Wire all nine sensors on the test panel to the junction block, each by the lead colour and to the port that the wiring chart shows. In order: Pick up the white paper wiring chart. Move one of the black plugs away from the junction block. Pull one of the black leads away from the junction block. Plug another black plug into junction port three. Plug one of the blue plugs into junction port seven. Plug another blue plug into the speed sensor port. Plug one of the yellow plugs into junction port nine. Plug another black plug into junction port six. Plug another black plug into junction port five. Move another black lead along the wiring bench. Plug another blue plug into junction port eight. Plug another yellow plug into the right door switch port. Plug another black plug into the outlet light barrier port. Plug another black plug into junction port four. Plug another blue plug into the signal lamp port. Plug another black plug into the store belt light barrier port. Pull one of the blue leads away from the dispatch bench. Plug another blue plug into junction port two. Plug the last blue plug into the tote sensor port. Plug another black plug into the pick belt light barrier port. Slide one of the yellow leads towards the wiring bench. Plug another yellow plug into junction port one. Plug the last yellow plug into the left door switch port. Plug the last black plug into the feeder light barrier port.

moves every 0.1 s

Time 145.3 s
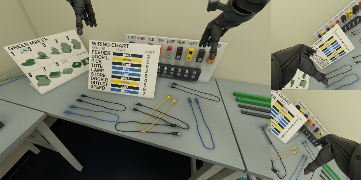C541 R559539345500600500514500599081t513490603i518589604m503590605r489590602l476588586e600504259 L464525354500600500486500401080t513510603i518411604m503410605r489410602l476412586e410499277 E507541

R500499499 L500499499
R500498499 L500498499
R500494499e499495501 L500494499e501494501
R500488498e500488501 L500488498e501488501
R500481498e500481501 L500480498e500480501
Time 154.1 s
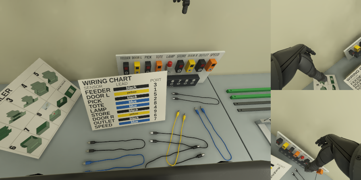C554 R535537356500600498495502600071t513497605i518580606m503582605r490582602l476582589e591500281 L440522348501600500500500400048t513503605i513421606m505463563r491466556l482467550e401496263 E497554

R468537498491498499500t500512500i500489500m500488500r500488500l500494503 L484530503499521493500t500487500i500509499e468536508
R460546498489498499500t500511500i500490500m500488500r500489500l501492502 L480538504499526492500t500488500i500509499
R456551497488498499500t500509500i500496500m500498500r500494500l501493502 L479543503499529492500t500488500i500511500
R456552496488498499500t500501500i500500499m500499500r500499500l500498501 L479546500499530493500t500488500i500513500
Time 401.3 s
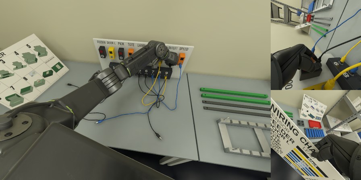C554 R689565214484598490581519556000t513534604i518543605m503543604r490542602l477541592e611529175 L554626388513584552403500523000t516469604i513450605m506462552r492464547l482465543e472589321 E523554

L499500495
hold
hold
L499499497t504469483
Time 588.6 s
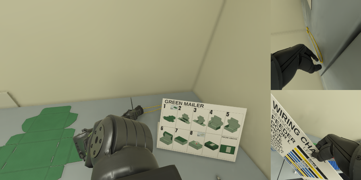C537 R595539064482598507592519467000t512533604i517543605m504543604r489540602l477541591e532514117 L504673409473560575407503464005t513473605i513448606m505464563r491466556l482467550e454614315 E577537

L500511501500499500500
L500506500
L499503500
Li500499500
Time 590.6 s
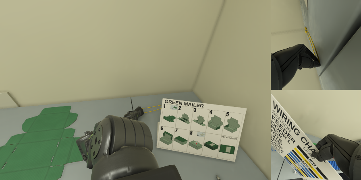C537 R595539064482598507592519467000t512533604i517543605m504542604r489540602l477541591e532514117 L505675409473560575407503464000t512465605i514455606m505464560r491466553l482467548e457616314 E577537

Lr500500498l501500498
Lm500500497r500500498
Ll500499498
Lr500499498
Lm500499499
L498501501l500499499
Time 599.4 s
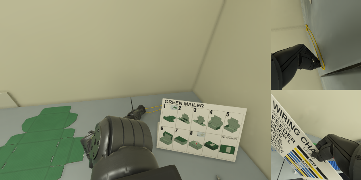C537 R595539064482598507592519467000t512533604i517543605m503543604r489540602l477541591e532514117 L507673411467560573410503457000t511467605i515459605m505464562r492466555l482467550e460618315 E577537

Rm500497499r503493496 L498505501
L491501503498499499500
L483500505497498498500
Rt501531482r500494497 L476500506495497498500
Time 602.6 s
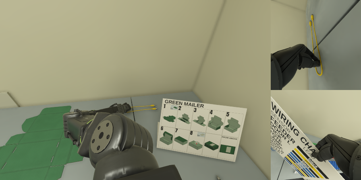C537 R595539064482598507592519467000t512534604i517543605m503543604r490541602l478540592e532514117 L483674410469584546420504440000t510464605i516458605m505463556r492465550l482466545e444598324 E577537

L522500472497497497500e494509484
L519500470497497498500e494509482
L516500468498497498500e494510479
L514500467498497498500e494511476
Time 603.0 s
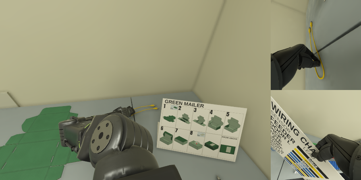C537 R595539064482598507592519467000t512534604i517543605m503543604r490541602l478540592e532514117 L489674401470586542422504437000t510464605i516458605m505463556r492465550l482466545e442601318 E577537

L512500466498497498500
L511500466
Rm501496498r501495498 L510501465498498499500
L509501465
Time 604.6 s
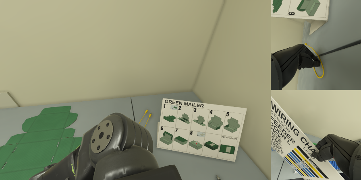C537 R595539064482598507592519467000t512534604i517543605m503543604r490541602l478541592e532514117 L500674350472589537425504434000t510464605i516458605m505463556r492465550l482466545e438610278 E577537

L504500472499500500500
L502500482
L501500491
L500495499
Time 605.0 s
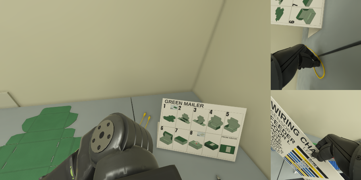C537 R595539064482598507592519467000t512534604i517543605m503543604r490541602l478541592e532514117 L501673343472589537425504433000t510464605i516458605m505463556r492465550l482466545e438609272 E577537

L501489502
L501483503
L502480503
L502480503
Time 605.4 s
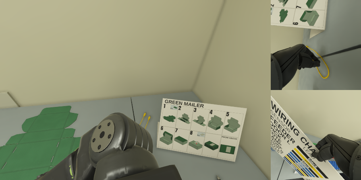C537 R595539064482598507592519467000t512534604i517543605m503543604r490541602l478541592e532514117 L501669343472589536425504434000t510464605i516458605m505463556r492465550l482466545e437608273 E577537

L501482502t503498499i499500500m500501501r500500501l500501501
L501488502t502499499i499499500m500501503r500501503l500501503
Rt502531482i499478487m501495497 Lt502498499i499501500m500501504r500501504l500501504
Lt502496498i500503499
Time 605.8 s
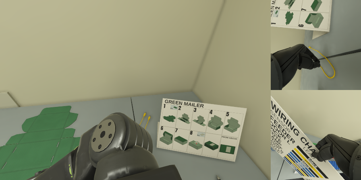C537 R595539064482598507592519467000t512534604i517543605m503543604r490541602l478541592e532514117 L502664343472589536425504433000t511466605i515458605m505464559r492466552l482467547e435606274 E577537

hold
Lt502494498i501504499
Lt502493498i501505498m500500499r500500499l500500499
L503499504501501498500t502495499i501503499
L509496511505504496500t501504500i499495501m500500501r500500501l501500500
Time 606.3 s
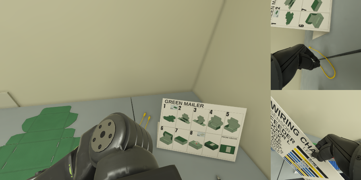C537 R595539064482598507592519467000t512534604i517543605m504543604r490541602l478541592e532514117 L502664343472589536425504434000t511465605i515458605m505464560r492466553l482467548e435606274 E577537

L519493520510509493500t501512500i498487501m500500502l500500501
L528489530514514489500t501514500i498484501m500500503
L534488538517518487500i499489500r500500502l500500501
L536487545517521486500i499495499
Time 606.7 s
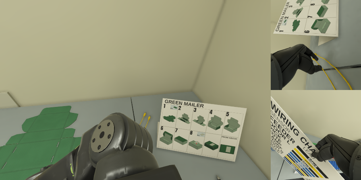C537 R595539064482598507592519467000t512534604i517543605m504543604r490541602l478541592e532514117 L511660352488585551418521446011t512478605i513443606m505464562r492466555l482467549e437608279 E577537

L534489550517523488500
L530492556515525491500l500500501
L523496559513527496500i500499500
L514501560511528502500
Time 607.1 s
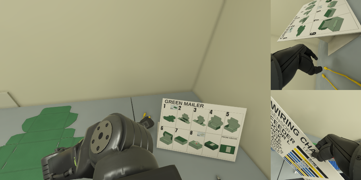C537 R595539064482598508592519467000t512534604i517543605m504543604r490541602l478541592e532514117 L523657370514574566411538476014t512480605i513442605m505464563r492466556l482467550e439609296 E577537

Rt503531482m500494497 L504505558509527508500
L495509553509526514500
L488512547509523518500
L484514540510521520500t501499500
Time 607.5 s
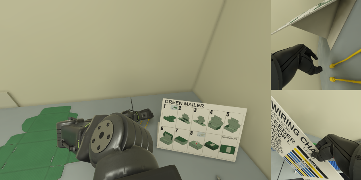C537 R595539064482598507592519467000t512533604i517543605m503543604r490541602l478541592e532514117 L524660388525569568404526509014t512480605i513442606m505464563r492466556l482467550e441599319 E577537

L483514532509517519500
L485512524508513516500
L489508516505509511500
L493504509503505506500
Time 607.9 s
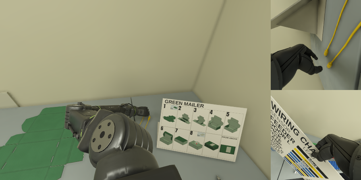C537 R595539064482598507592519467000t512533604i517543605m503543604r490541602l478541592e532514117 L519664397524567570404506528013t513479605i513442606m505464563r492466556l482467550e445592330 E577537

hold
hold
hold
hold
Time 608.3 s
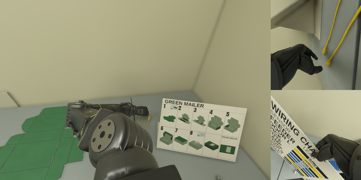C537 R595539064482598507592519467000t512533604i517543605m503543604r490541602l478541592e532514117 L518664398524567570405503529013t513479605i513442606m505464563r492466556l482467550e446591331 E577537

hold
L501508504
L501515507500501500500
L502521509
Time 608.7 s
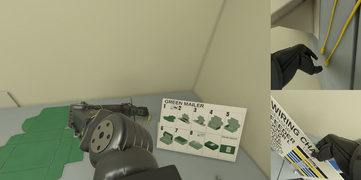C537 R595539064482598507592519467000t512533604i517543605m503543604r490541602l478541592e532514117 L518667400525567570405503530013t513479605i513442606m505464563r492466556l482467550e447593331 E577537

L501522508
L500521506
L500518503500501501500
L500511501
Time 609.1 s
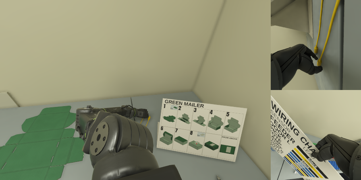C537 R595539064482598507592519467000t512533604i517543605m503543604r490541602l478541592e532514117 L519674401525567570405503531013t513479605i513442606m505464563r492466556l482467550e452599331 E577537

hold
hold
hold
hold
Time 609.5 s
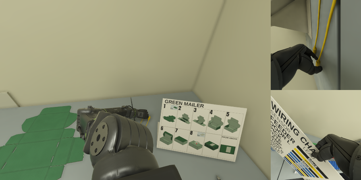C537 R595539064482598507592519467000t512533604i517543605m503543604r490541602l478541592e532514117 L519674401525567570405503531013t512479605i513442606m505464563r492466556l482467550e453599331 E577537

hold
L499500501
hold
Lt500497500i500503500
Lt500495500i500505500
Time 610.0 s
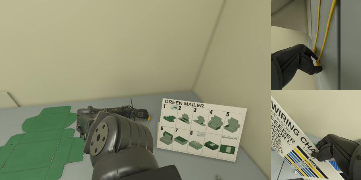C537 R595539064482598507592519467000t512533604i517543605m503543604r490541602l478541592e532514117 L519674401525567570405502531013t513479605i513442606m505464563r492466556l482467550e453599331 E577537

Lt500495500i500505500
Lt500495500i500505500
Lt500495500i500505500
Lt500495500i500505500
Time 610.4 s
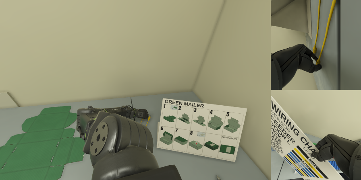C537 R595539064482598507592519467000t512533604i517543605m503543604r490541602l478541592e532514117 L519674401525567570405503531004t513473605i513448606m505464563r492466556l482467550e453599331 E577537

Lt500498499i500503499
L500501501t501493497i502508497m500500499r500500499l500500499
Lt501488495i502513495m500500497r500500497l501500498
Lt501486495i502513495
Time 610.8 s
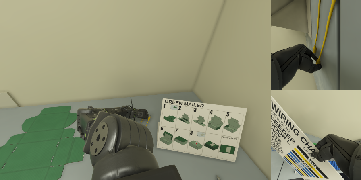C537 R595539064482598507592519467000t512533604i517543605m503543604r490541602l478541592e532514117 L519674401525567570405503531002t513472604i513450605m505464562r492466555l482467549e453599331 E577537

Lm500500497l501500498
Lm500500497r500500498l500500498
Lr500500498l500500498
Rm500495497r501496498 Lm500500497r500500498l500500498
Lr500500498l500500498
hold
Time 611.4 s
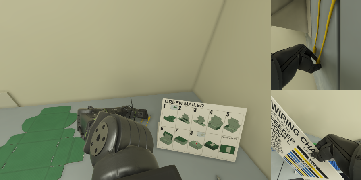C537 R595539064482598507592519467000t512533604i517543605m502543604r490541602l478541592e532514117 L519675401525567570405503531002t512471604i513450605m505463556r492466551l482467545e453599331 E577537

Rm501497498 Lt502487496m500500498r500500498l500499498
L499494501
L499484501
Rt503531482m501495498r500497498 L499475501m500499498r499499499l500499499
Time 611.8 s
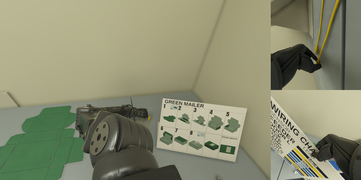C537 R595539064482598507592519467000t512534604i517543605m503543604r490541602l478541592e532514117 L519673402525567570405502531002t513471604i513450605m505463555r492467549l482466544e452598332 E577537

L499472500
L500476500
Rm500494497l502500499 L500485500
Lt500487496r500499499
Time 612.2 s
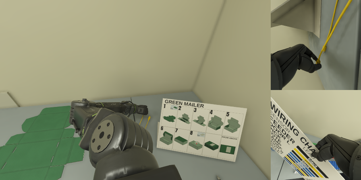C537 R595539064482598507592519467000t512534604i517543605m503543604r490541602l479541591e532514117 L519664402525567570405502531002t513471604i513450605m505462553r491466548l482465543e448591334 E577537

hold
Rm501496498l500501500
Rl498501500
L499498500
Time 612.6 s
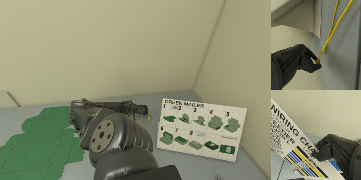C537 R595539064482598507592519467000t512534604i517543605m503543604r490541602l478542591e532514117 L519664401525567570405503531002t513471604i513450605m505462553r491465547l482465543e448591333 E577537

Rm501495497 L496488498501500499500
L491475496503501499500
L485459493505502499500
Ri498479488m500494497 L482446492507503498500e467477477
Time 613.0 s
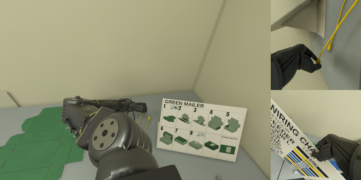C537 R595539064482598507592519467000t512534604i517543605m504543604r490542602l477542591e532514116 L516655400526564572405502532002t513471604i513450605m505462553r491465547l482465543e443586332 E577537

L479437491509503497500e466489465
L477434492510504497500e468502455
L475433493511504497500e473508454
L474434495511504497500e479510457
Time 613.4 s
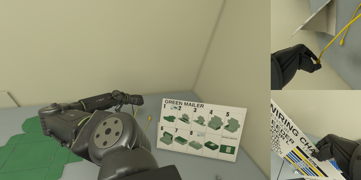C537 R595539064482598507592519467000t512534604i518543605m504543604r490542602l477542591e532514117 L510635397531556577407502537002t513471604i513450605m505462553r491465547l482465543e432583320 E577537

L474434496512504496500e486515460
L475434497512504495500e494522464
L475434497512505495500e501529469
L475434497512505495500e508532477
